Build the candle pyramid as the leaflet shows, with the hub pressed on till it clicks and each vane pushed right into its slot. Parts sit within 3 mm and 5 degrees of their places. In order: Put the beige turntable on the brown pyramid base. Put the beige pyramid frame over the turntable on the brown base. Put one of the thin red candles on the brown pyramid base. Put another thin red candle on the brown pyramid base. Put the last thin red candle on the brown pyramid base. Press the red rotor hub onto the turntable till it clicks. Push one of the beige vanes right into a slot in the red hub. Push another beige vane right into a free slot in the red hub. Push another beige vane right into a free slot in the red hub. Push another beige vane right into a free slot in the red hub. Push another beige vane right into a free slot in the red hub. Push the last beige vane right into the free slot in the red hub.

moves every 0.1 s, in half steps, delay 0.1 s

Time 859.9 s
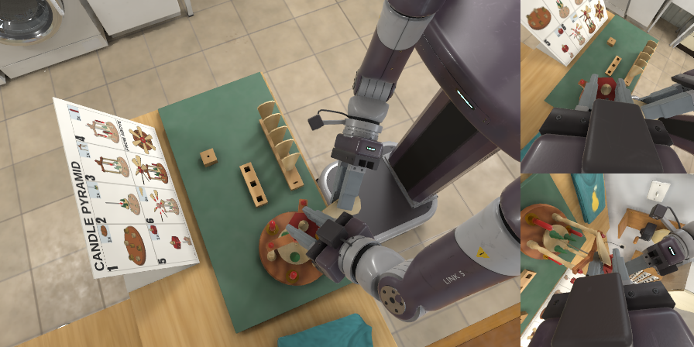C569 R529664296474544414526417450020e551571357 L510662288445564553569500573034e570564280

R496484541482532473500 L500498500498466499500
R483490552479544461500 L498498499498466499500
R473496569479552453503 L498498499500466500500
R468506580481556450500 L500498500499466502500
R464520582481558447500 L499498502499466502500
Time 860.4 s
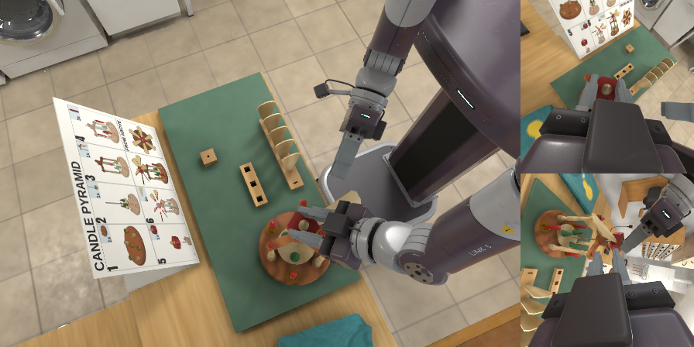C569 R527660310461542418486409460020e552568361 L510662288431565532542499591034e572560285

R467532577478560448500 L499498502500466500500
R471542568477560449503 L500498500500466500500
R478550558475560453500 L501498498500466500500
R483556552471562455500 L501498498498466499500
R488560545466562459500 L501496498497466500500
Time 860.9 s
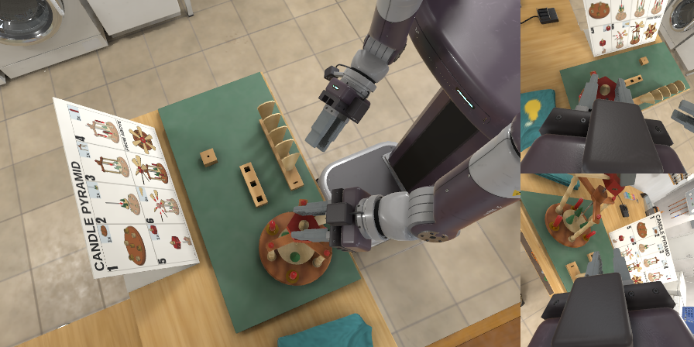C569 R518670329443550435433426502023e548573362 L509662287425565508511500599034e573558294

R491564537465562460500 L501496498499466502500
R498568530465562463500 L500498500500472500500
R501570526463562466500 L502498501500480500500
R503568520463560469500 L503498500500490500500
R504566515464556472500
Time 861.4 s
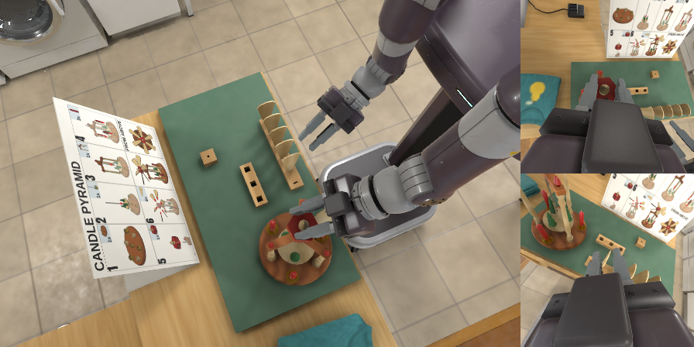C569 R516690338429555455433469568023e553592353 L509662287426565486483501598034e572558302

R503560510469550478500
R501552506474540481500
R497540500482528484500 L500498503
R494530498488520489500
R496516499495510494500
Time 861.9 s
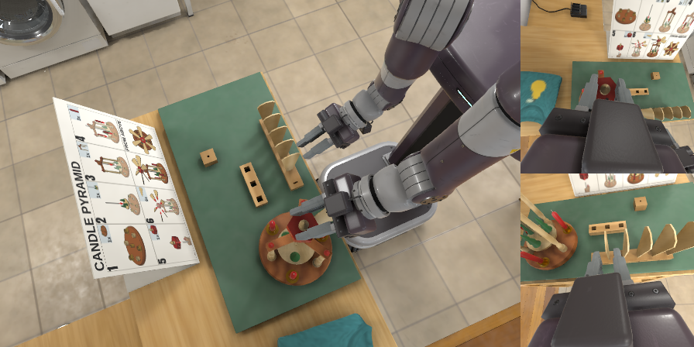C569 R515703339425558468459498591023e556602349 L509662286426565486482501598034e572558302

hold
R502500501500500500500
hold
hold
R500498503
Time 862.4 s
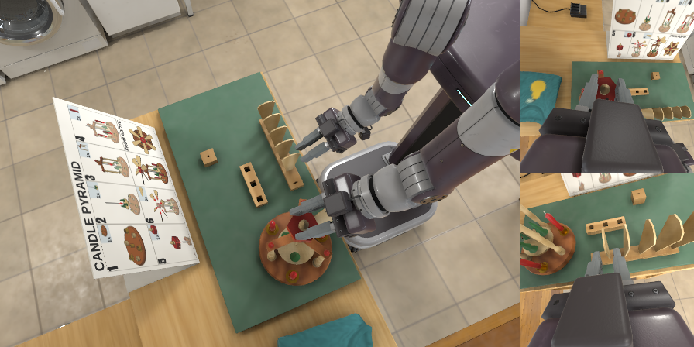C569 R515706339425559470464501593023e556603349 L509662286426565486482501598034e572558302

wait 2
R488506496 L504500501
R475516490 L506500499
R471522489
R473522490 L502498501
R477518491
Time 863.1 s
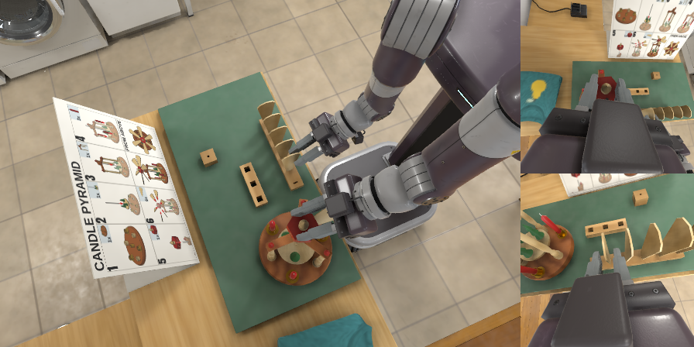C569 R510709337425559470464501593023e552606350 L510662286426565486482501598034e572558302

R483514493
R490510497 L503498502
R496504499
R498500499
hold
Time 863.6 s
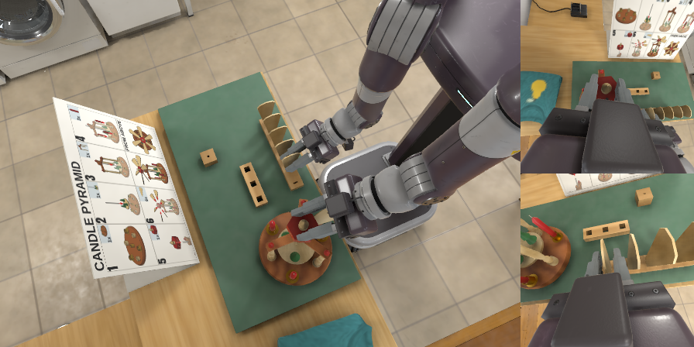C569 R505713335425559470464501593023e548610351 L510662286426565486482501598034e572558302

hold
R502498504500500500476 L500498503502500501466
hold
hold
hold
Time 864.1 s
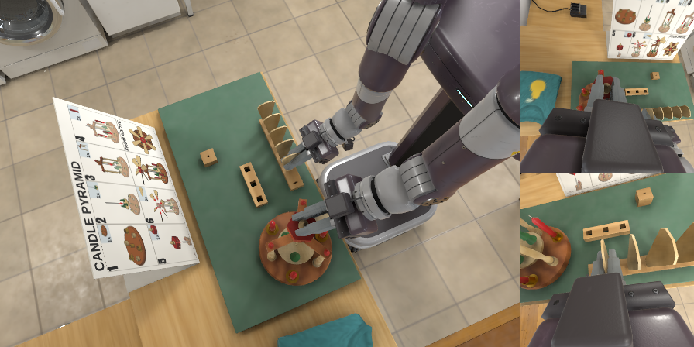C569 R505713335425559470464501593006e548610351 L510662286425565486482500598017e572558302

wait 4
L503500502
hold
hold
hold
R500486500 L500500503500506500500
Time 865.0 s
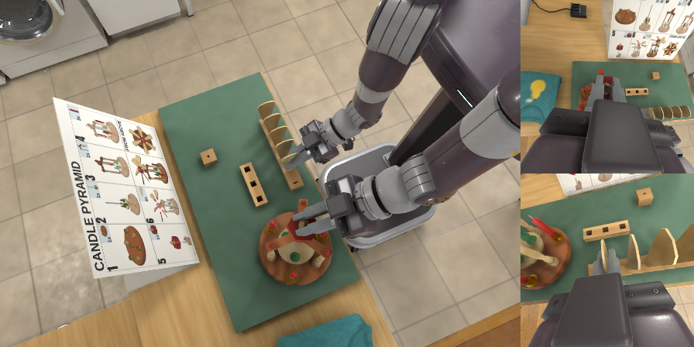C569 R505713335425559470464501593006e548610351 L510662286425565486482500598016e572558301

R500470500 L500500503500514500500
R502456501 L500500503500524500500
R503448500502498501500 L502500504500532500500
R508442489512484511500 L502500504500534500500
R517438473524468522500 L502500504500534500500
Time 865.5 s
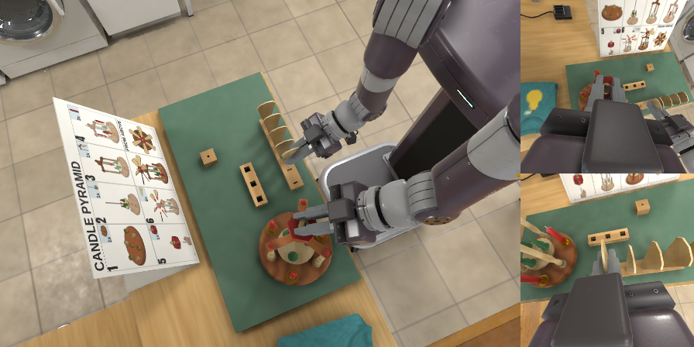C569 R506703335426559469461499592006e549601351 L510662287424565502502500600016e573558297

R530432458532454528500 L502500504498536499500
R539430449538446529500 L502500504498536499500
R541434446542440530500 L502500504500534500500
R540440447543440533500 L502500504500534500500
R537450451541440536500 L502500504500534500500
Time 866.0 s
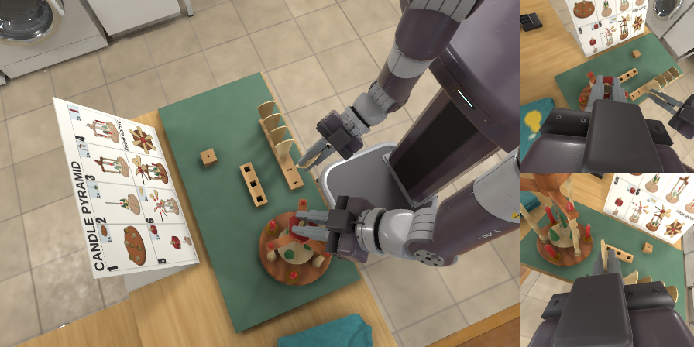C569 R515685322429553454430458558006e556587349 L510662287428565526534499594016e573559288

R536458452538440537500 L502500504500534500500
R532464454535440540500 L501500506499534502500
R530470458530440544500 L503500507499534502500
R530472458529440545500 L503500507500536500500
R531474460528440547500 L501500506500534500500
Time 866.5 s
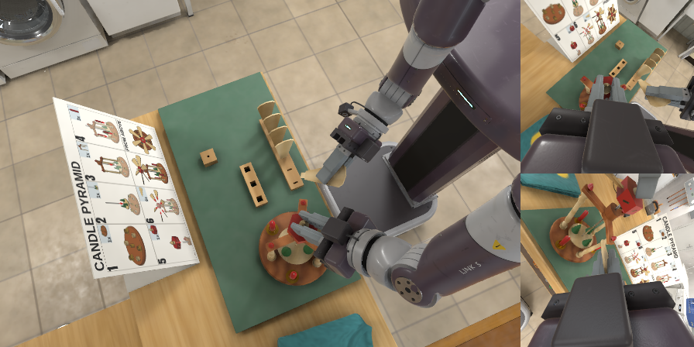C569 R524675310440547435439421498006e560580349 L510662288440564548562500578016e571563281

R528478461525440547500 L502500504500526500500
R527478462522440548500 L502500504498520499500
R525480464520442544500
R524482466520446541500
R516484470518454537500 L502500504499500502500
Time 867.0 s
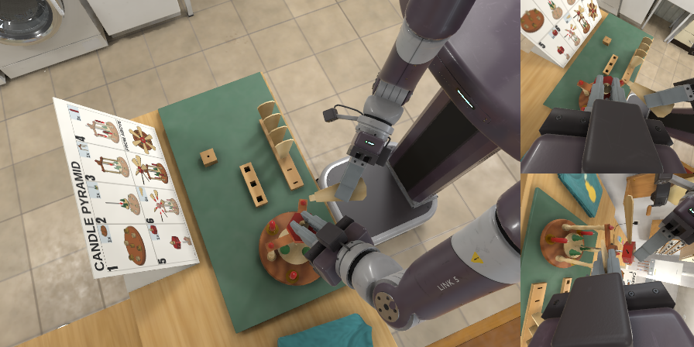C569 R531670299461542418491410457006e557577351 L511662288450564558576499565016e569566278

R510488475514462532500
R506492482511470523500
R500494486508478516500
hold
R500496500
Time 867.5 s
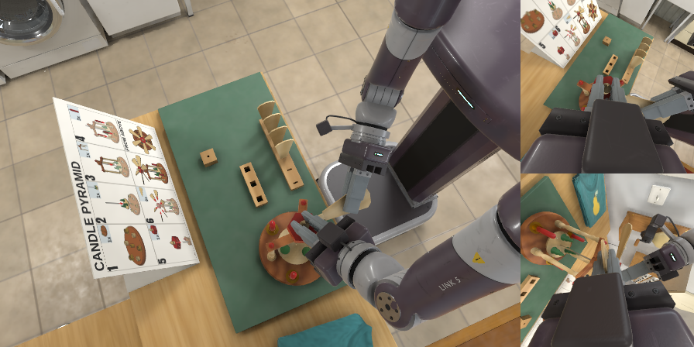C569 R532667293474544414526417450006e554574353 L511662288450564558576500565016e569566278

R500496503500500500500
hold
hold
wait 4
R502500501500498500500
R499500502499496502500
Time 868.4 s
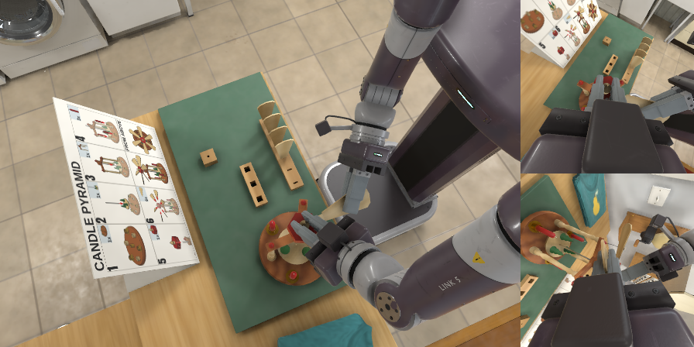C569 R532667293475545414526418450006e553574353 L511662288450564558576500565016e569566278

R496500502500496503500
R497500500
R497498500
R496496499
R494496498
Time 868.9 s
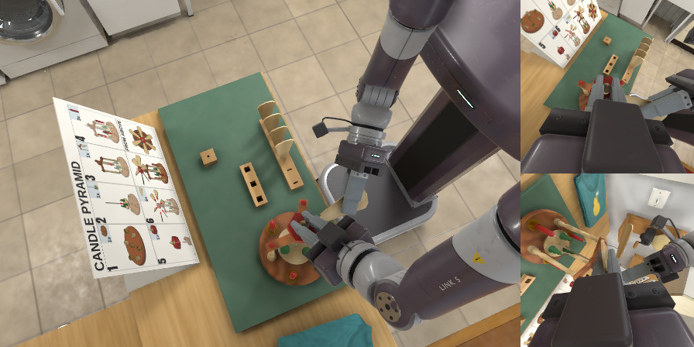C569 R531667292476545414528418450006e552574353 L511662288450564558576500565016e569566278

R493498500
R490498497 L499500504
R486498495
R503498502 L502498504
hold
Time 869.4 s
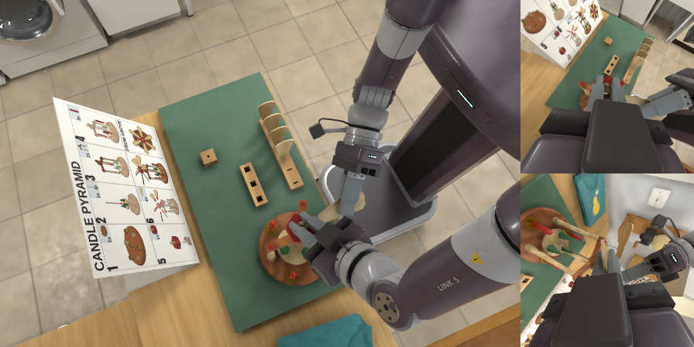C569 R530667292476545414528418450006e551574354 L510662288450564558575500566016e568566278

hold
hold
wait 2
R502498504
R504498505
R505498506498500499500
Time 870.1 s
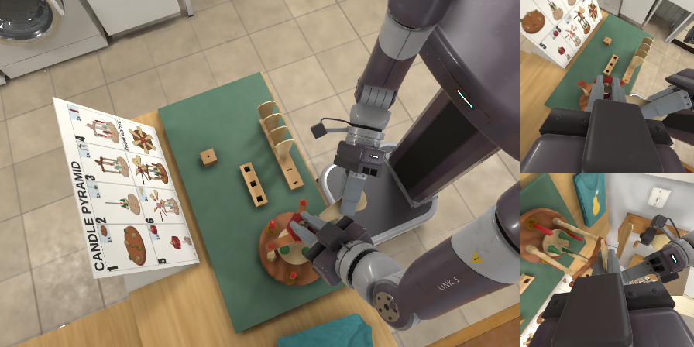C569 R531667292476545414528418450006e552574354 L510662288450564558576500565016e569566278

R504498505500500497500
hold
R498498503
R496498502
R497498500
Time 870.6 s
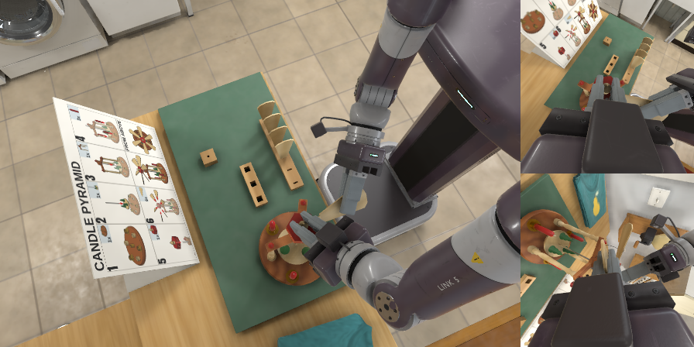C569 R531667292477545414527418450006e552574354 L510662288450564558576500565016e569566278

R496498499
R494498498
R492498497
R491498496
R492498497
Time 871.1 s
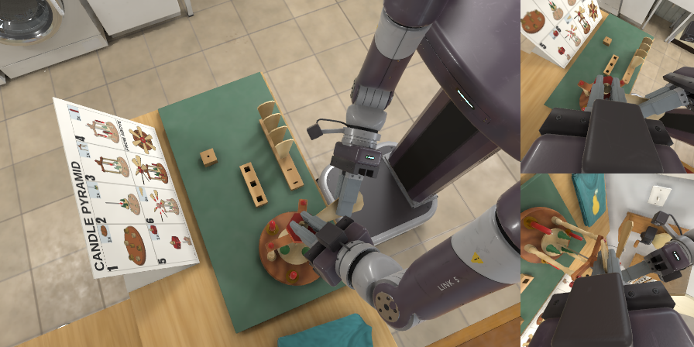C569 R529667291477545414527418450006e550574354 L510662288450564558576500565016e569566278

R496498499
R497498500
hold
hold
R499498502500502500514 L503498502500500500518
hold
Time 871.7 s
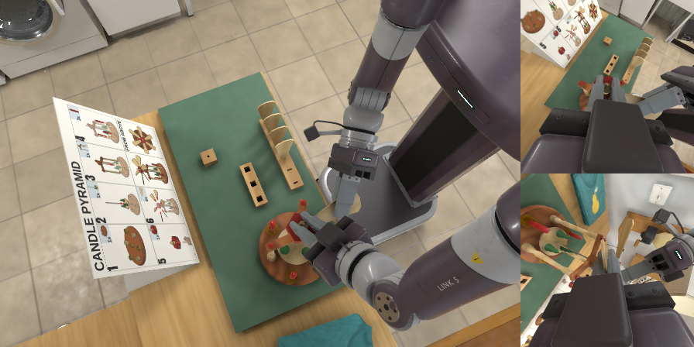C569 R528667290477545414527418450006e550574354 L510662288450564558576500565016e569566278

hold
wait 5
R502498504
hold
hold
R504492518 L500498503500492500500
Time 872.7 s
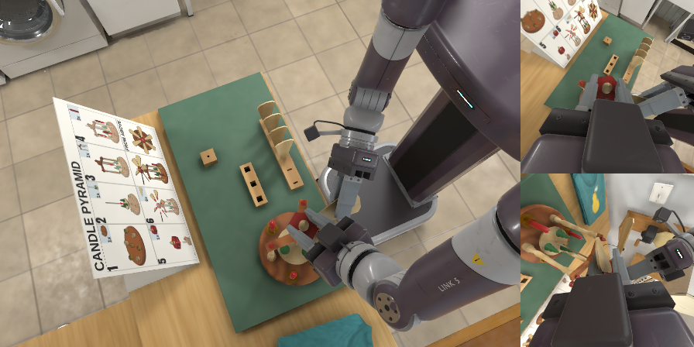C569 R528667290476545414526418449020e550574354 L510662288450564558576500565034e569566278

R508484530 L499498502500484500500
R512476543 L499498502500476500500
R513474551497502498500 L500498503500468500500
R505476555490516486500 L500498503498466499500
R494482560484534474500 L500498500498466499500
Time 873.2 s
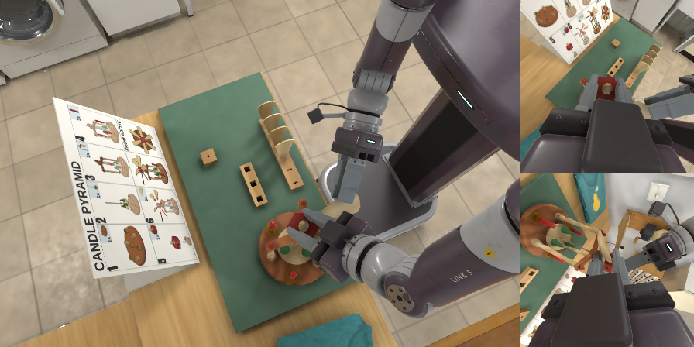C569 R530663299475545414525417450020e550569358 L510662288440564549563499578034e570563280

R478492575481550464500 L498498499500466500500
R467504592481558457500 L500498500500466500500
R457516595480562452500 L501498498500464500500
R452528591479562451500 L500498500500464500500
R457538582476562451500 L500500500498466499500
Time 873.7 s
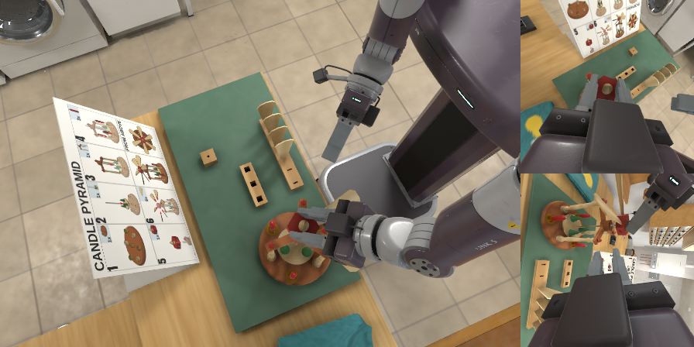C569 R523663320454544423474410464020e549569363 L510662287428564527534499594034e573560287

R461544573474562450500 L500498500498466499500
R467548565470562452500 L501498498500466500500
R474554558469560454500 L501498498500466500500
R481558551467560457500 L501498498500464500500
R488558545463562459500 L501498498500466500500
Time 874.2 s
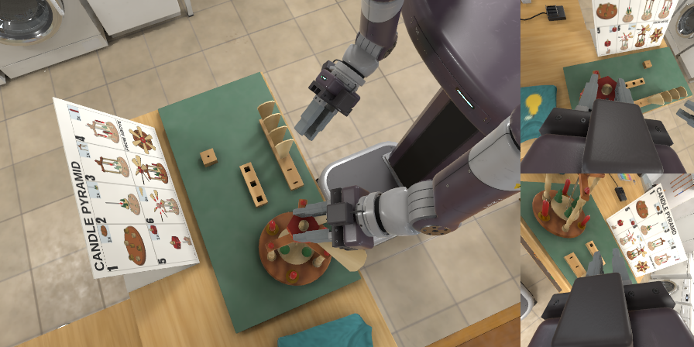C569 R513675338438552441429431515020e542578365 L510662286424565502502500600034e573558295

R495560538461562462500 L501498498500472500500
R501562533461562465500 L503498500500480500500
R506562526462560468500 L503498500500490500500
R511562520462556471500
R510558514467550477500
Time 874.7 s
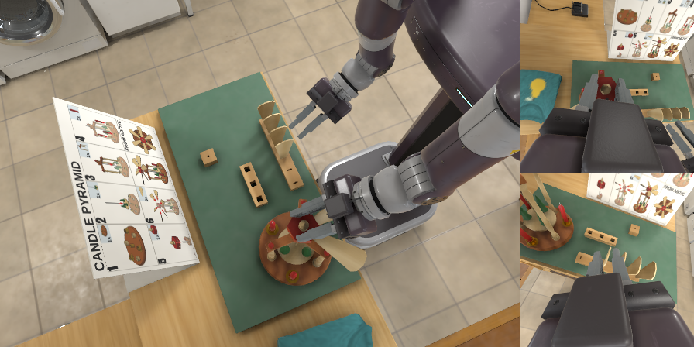C569 R511694348428557460440479577020e544596358 L510662286426566485480500598034e572558302

R504550508474542481500
R498540503482528487500
R492530497490516493500
R494516498495508497500
hold
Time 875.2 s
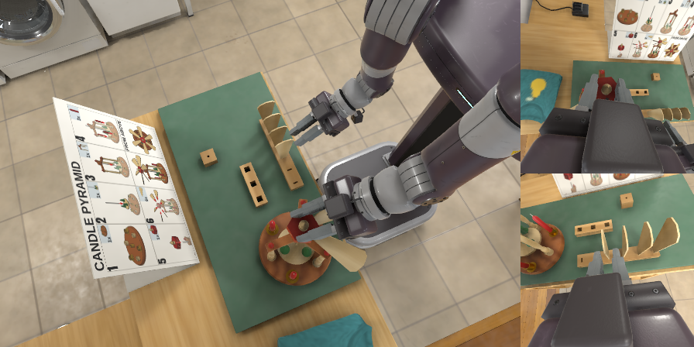C569 R511705349426560469463501593020e547604354 L510662286426566485480500598034e572558302

hold
R502498501
hold
hold
R490508493 L503498502
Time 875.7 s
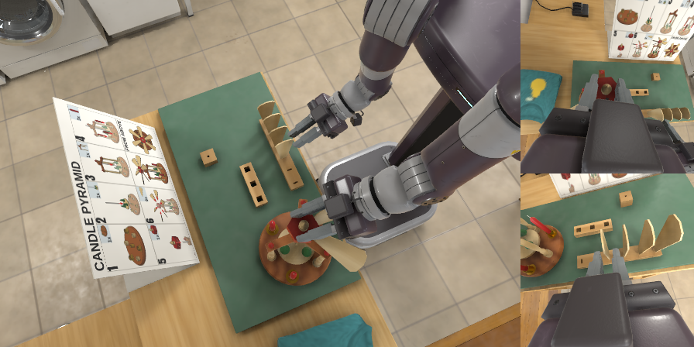C569 R510706349426560470464502593020e546604354 L510662286426566485480500598034e572558302

R479516488502500501500 L505498503500498500500
R473520486
R474522489
R477520491
R480514493
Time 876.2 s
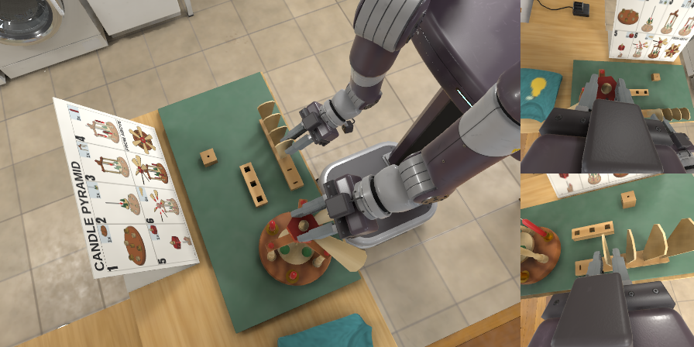C569 R504711345425560470464501593020e542609355 L510662286426566485479500598034e572558302

R488508496
R496504499
hold
hold
R502498501500500500479 L500498503497500500466
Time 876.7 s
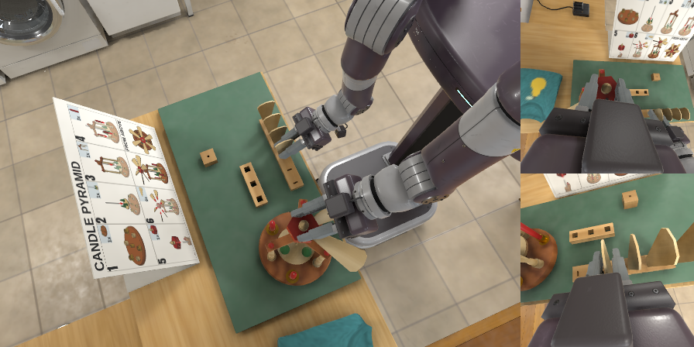C569 R501713344426560470464501593020e541610356 L510662286426566485480500598034e572558302

hold
L502498501500500500500
hold
hold
hold
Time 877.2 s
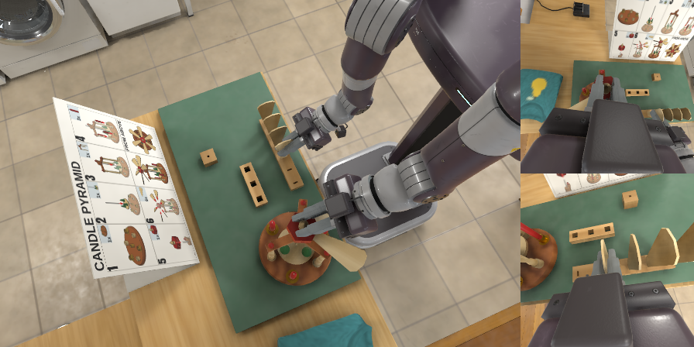C569 R501713344426560470464501593006e541610356 L510662286426565484480500598017e572558302

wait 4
R500486500 L502498504500508500500
R500470500 L502498504500516500500
R502456501 L500498503500524500500
R504448498502498501500 L500498503500532500500
R510444485512484511500 L502498504500536500500
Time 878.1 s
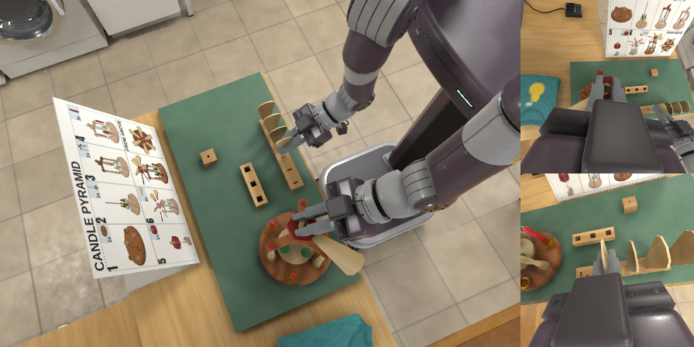C569 R501708344426560470463501593006e541604356 L510662286425565493490500600017e573558299

R520442468524466522500 L502498504500536500500
R532440454533454526500 L502498504502534501500
R539436445538446529500 L502498504500534500500
R540440440541442532500 L502498504500536500500
R539446442543440533500 L503498507500536500500
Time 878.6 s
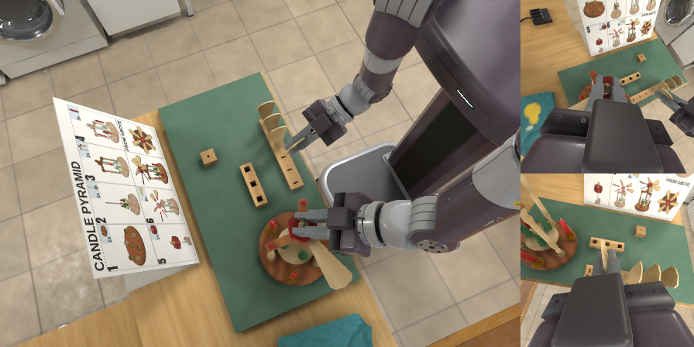C569 R509690333427554458436467569006e550589352 L510662287427565521527499596017e573559288

R535454447542438534500 L503498507500534500500
R534460448538438537500 L501498506500534500500
R533464450535438540500 L501498506499536502500
R534468453533440540500 L504498505499536502500
R534472453529440542500 L503498507500534500500
